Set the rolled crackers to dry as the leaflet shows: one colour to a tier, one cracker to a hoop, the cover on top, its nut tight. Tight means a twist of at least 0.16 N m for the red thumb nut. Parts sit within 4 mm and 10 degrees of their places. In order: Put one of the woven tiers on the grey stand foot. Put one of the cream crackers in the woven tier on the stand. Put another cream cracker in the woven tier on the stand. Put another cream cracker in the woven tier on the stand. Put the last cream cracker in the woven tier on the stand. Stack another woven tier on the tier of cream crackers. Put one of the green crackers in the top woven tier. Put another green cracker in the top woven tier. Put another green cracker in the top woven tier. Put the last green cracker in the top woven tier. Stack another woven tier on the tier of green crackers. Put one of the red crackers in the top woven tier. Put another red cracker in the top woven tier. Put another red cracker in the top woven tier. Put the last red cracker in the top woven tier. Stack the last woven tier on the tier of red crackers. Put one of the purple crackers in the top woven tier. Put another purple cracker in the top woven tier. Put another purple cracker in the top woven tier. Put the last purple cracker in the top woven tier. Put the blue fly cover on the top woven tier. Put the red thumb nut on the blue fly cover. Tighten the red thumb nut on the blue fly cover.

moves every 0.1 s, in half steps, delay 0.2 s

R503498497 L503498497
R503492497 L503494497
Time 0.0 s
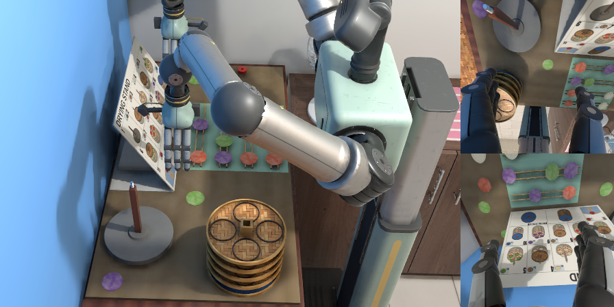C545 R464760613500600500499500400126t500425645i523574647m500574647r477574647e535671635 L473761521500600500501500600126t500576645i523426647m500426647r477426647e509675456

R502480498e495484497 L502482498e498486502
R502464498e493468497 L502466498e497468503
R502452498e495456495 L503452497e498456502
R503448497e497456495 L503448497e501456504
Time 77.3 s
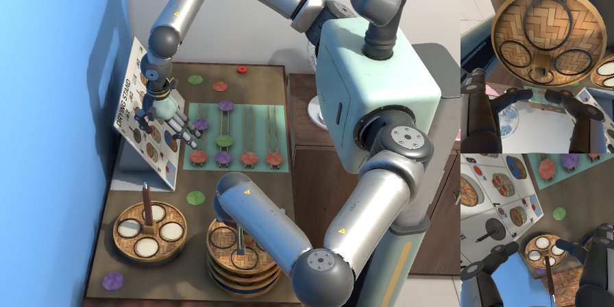C545 R458772538500600501594501467057t500461635i523597634m500537636r477602629e492672596 L517788480518586548402515511017t500520628i523410639m500486629r477408638e543704384

Li500505504r500504503
R506498514 L504496510t500501500i500497498m500494501r500497497
R509502528 L506494510500502500500t500506501m500489502
R513508544 L508494506500504500500t500510501m500486502
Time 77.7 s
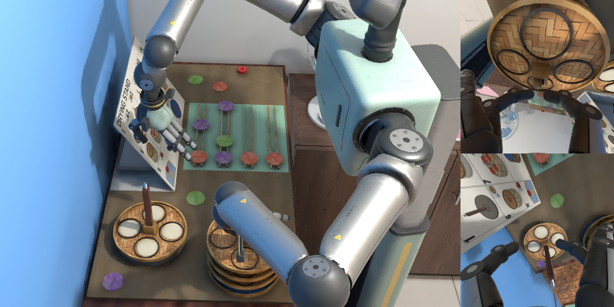C545 R457772531500600503594501465057t500461635i523597634m500537636r477602629e491671591 L517790478519585549402515511012t500518628i523402633m500489629r477402633e543705384

R518516564 Lt500512502m500487501
R522520583 Lt500512502m500488501
R527524601 Li500499499
R529526611500496500500e534514587 L502500504t500498499m500503500
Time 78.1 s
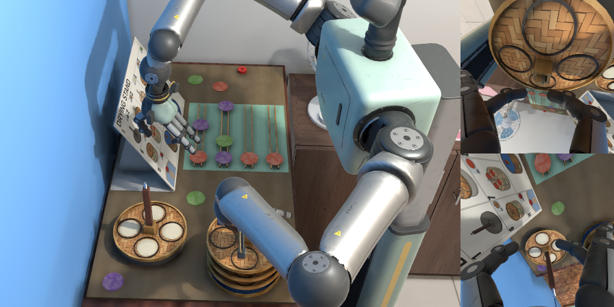C545 R460774540500600503594501465057t500461635i523597634m500537636r477602629e492672599 L518790479519585548402515513033t500526629i523398630m500475631r477398629e542705385

R529528615500486500500e542520591 L502510504t500498498m500502499
R527526611500480500500e544540591 L504518502t500501500i500499499
R527530615500476500500 L504528500t500501500i500498498m500499500
R525530617500476500500 L502530500t500499500m500501500
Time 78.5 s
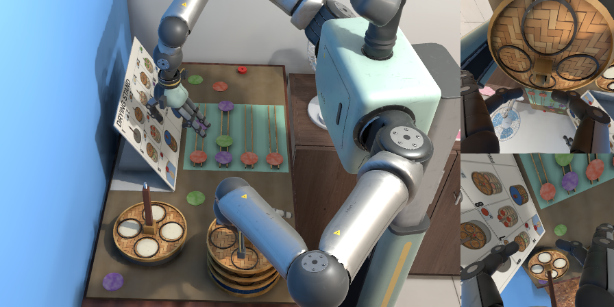C545 R465779563500600502595501469057t500461635i523597634m500537636r477602629e500676619 L518790480519585548402515513041t500530629i523399630m500472631r477397629e542705385

R525528615500476500500 L502524498
R525528613500476500500e572552576 L502514498t500496500i500499499m500502500
R525528611500476500500 L502508500t500494500m500505500
R525530611500476500500 L502504500t500493500m500507500
